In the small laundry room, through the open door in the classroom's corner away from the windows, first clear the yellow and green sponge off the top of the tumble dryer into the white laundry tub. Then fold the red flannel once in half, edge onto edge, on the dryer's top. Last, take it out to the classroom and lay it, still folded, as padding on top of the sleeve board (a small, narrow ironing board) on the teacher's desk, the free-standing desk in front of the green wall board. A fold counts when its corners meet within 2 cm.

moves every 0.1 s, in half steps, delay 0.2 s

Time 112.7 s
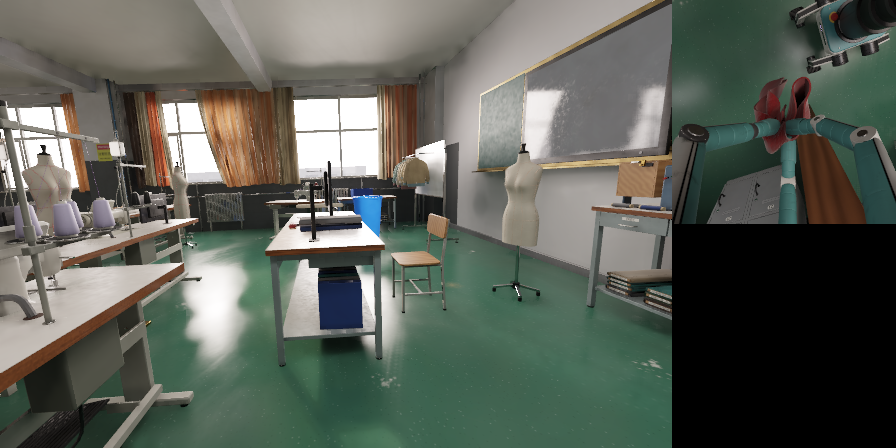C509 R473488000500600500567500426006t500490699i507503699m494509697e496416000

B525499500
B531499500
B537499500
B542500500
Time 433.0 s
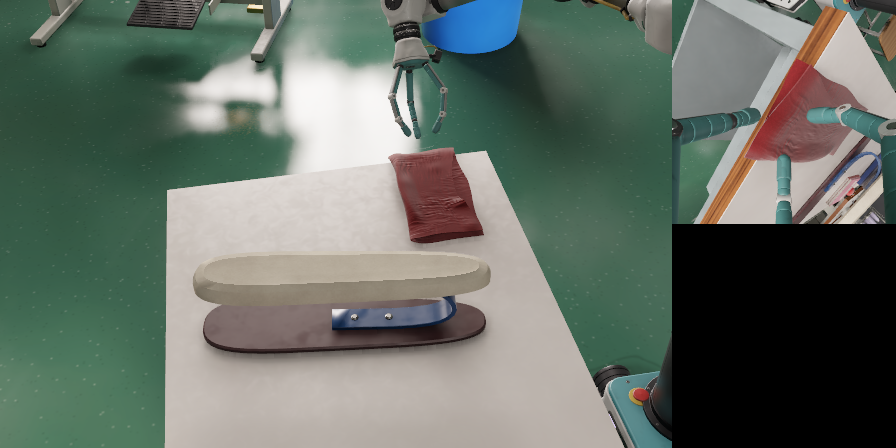C541 R531771643510571430511430430053t500467699i528516699m471517700e604689660

R503498497
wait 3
R505496497
R507496496500500498500
hold
hold
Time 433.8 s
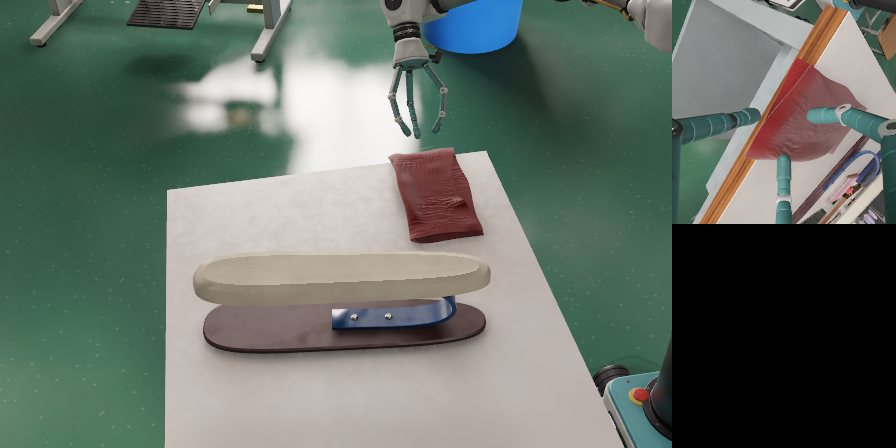C541 R531771643510571430511429430053t500467699i528516699m471517700e603689660

hold
R502510490t500497500i503502500m497501500
R502522482t500496500i504502500m496502500
R500536473
R501538469
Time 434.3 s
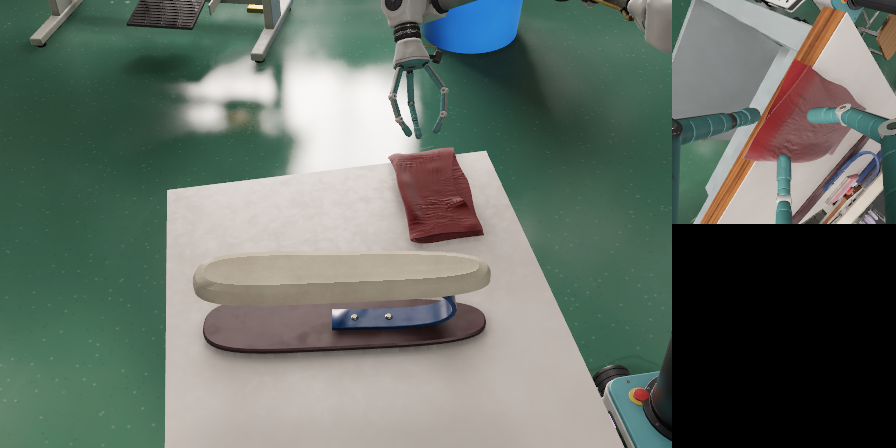C541 R531771642510571430511429430055t500466699i529517699m471517700e604689660

R504532468
R505520468
R506508466
R506502466
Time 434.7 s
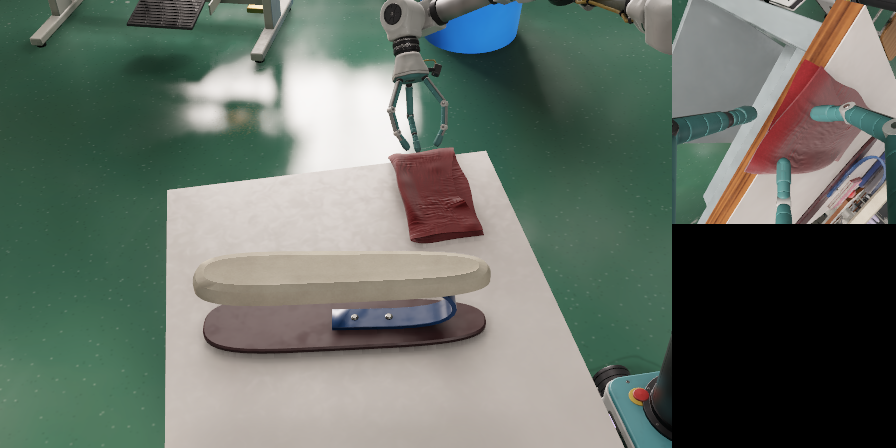C541 R531778638510571430511429430061t500463699i532518699m468518700e602691659

R506498466
R508496467
R507496469
R507496471
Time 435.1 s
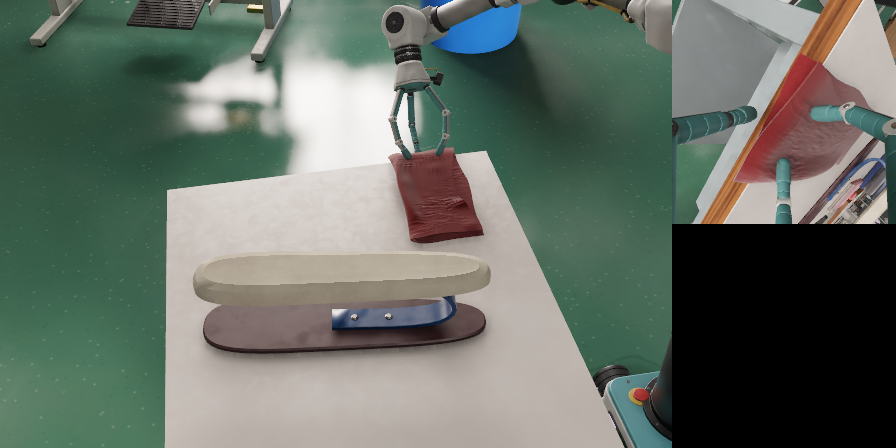C541 R531780633510571430511429430061t500463699i532518699m468518700e604690660

R507496479
hold
hold
hold
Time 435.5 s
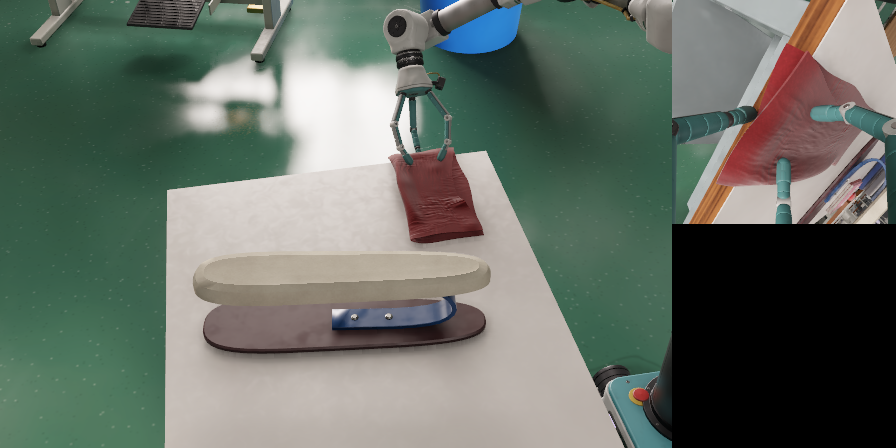C541 R532780628510571430511429430061t500463699i532518699m468518700e606689661

hold
hold
hold
R500498498
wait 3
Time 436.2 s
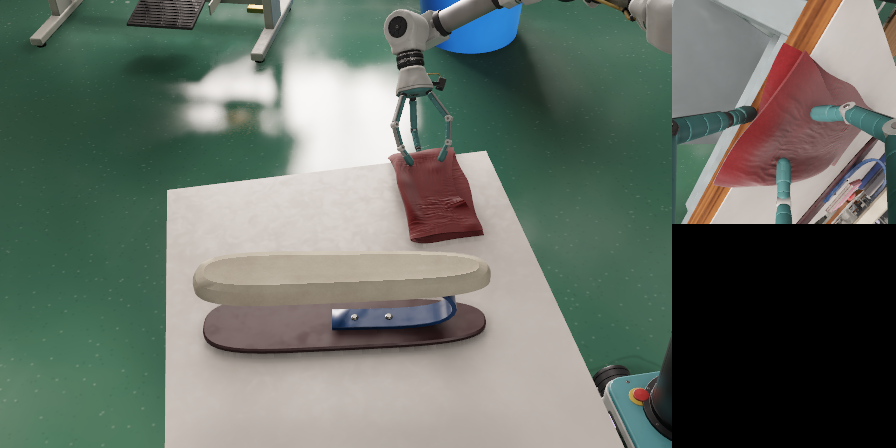C541 R532780628510571430511429430061t500463699i532518699m468518700e606689661

hold
R502488499
R503478497
R503472497
R505470497
R503470497
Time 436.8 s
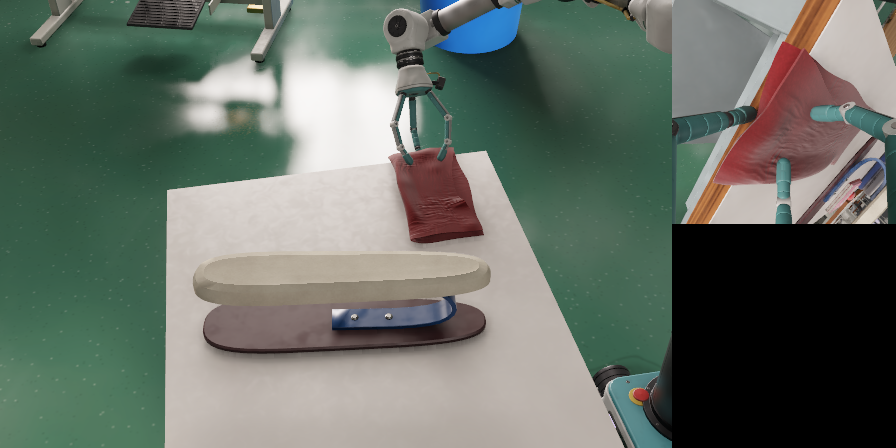C541 R532779628510571430511429430061t500463699i532518699m468518700e606689661

R503472497
R503480497
hold
hold
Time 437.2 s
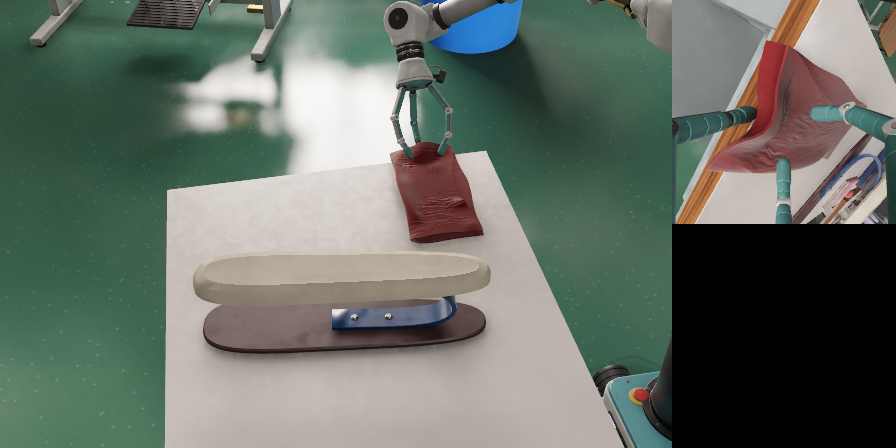C541 R532774627510571430511429430061t500463699i532518699m468518700e608688662

hold
hold
R503506495t500496500i504502500m497502500
R504516493t500490500i508505500m492505500
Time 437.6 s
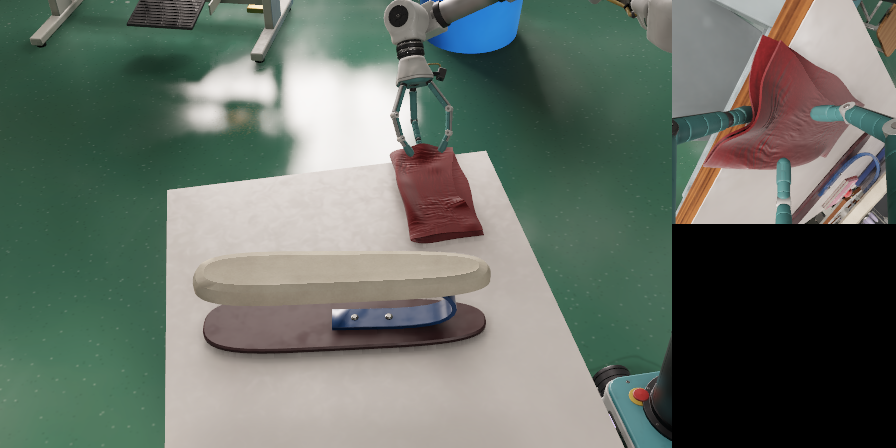C541 R532773627510571430511429430061t500463699i532518699m468518700e608687662

R504522491t500487500i512507500m489507500
R504522493
R504520493i504503500
R503520495
